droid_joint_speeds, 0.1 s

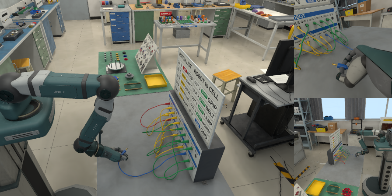R joints 15 85 126 -89 67, 440 -63 47, 67 40 -63, 46 -89 -7, 2, tips 18 34 106, 18 57 108, 7 45 62. Torso joints 822. Base. Camera 333 -722 889, 27 77 -58, 95 -32 1

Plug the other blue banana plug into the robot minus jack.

[-0.01, -0.03, 0.02, 0.01, 0.00, 1.00, 0.000, 0.000, 0.000, 0.000, 0.000, 0.000, 0.000, 0.000, 0.000, 0.000, 0.000, 0.000, 0.00]
